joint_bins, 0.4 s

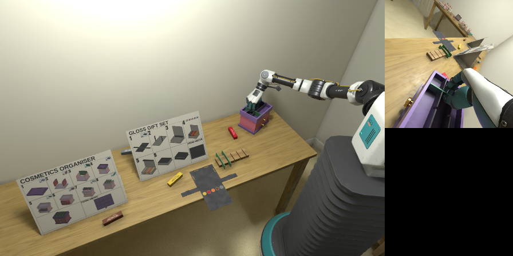R joints 20 54 61 88 -81 -77, 415 -543 928, 3 4 -100, 63 78 5, 1, tips 14 38 125, 24 53 126, 6 53 126, -10 43 55, -22 42 51. Torso joints 451. Base. Camera 640 740 1981, 10 -71 -69, -99 -12 -2

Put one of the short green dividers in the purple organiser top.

117 138 160 136 135 159 40 129 124 128 128 134 128 128 134 128 128 127 133 128 127 130 128 128 128 128
